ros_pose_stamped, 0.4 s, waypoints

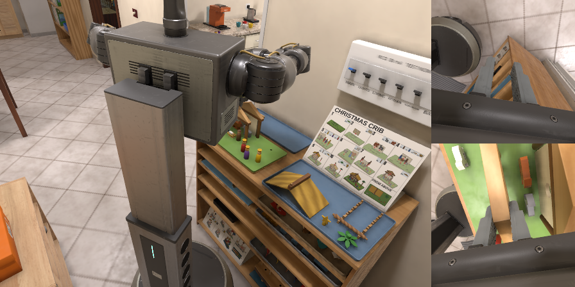R 551 -21 182, 8 17 -98, 89 -45 -1, 19. L 421 381 134, 0 0 -100, 100 -4 0, 25. Base. Camera -609 -432 862, 73 33 -59, 43 -90 4
right_pose: {position: {x: 0.5510, y: -0.0212, z: 0.1821}, orientation: {x: -0.849, y: -0.521, z: -0.077, w: 0.051}}
right_gripper: {position: 0.0194}
left_pose: {position: {x: 0.4211, y: 0.3808, z: 0.1337}, orientation: {x: 0.721, y: 0.693, z: 0.001, w: 0.002}}
left_gripper: {position: 0.0247}
base: {forward: 0.0000, left: 0.0000, turn_left: 0.000}

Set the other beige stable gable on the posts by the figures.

right_pose: {position: {x: 0.5490, y: -0.0215, z: 0.1731}, orientation: {x: -0.849, y: -0.521, z: -0.075, w: 0.050}}
right_gripper: {position: 0.0001}
left_pose: {position: {x: 0.4214, y: 0.3807, z: 0.1337}, orientation: {x: 0.721, y: 0.693, z: 0.001, w: 0.003}}
